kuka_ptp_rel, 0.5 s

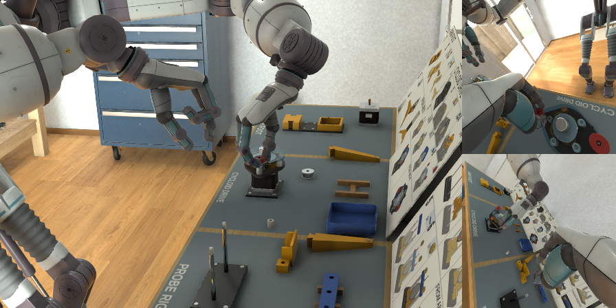R joints 83 85 -46 130 77 -52 3, 618 -333 254, 32 -7 -95, 73 66 20, 10, tips 21 36 153, 24 79 155, 9 55 93. L joints 122 22 -103 84 132 -71 -81, 682 -64 111, 0 2 -100, 66 75 2, 16, tips 22 -40 153, 33 -75 155, 8 -76 154. Torso joints 441. Base. Camera 950 -1467 691, -21 90 -37, 98 22 -4

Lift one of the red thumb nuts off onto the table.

R: PTP_REL {A1 1.79, A2 0.12, A3 -1.74, A4 -0.02, A5 0.13, A6 0.13, A7 0.02}
L: PTP_REL {A1 11.69, A2 5.35, A3 -14.55, A4 16.24, A5 -13.08, A6 33.67, A7 49.76}
L: GRIP(1.2)
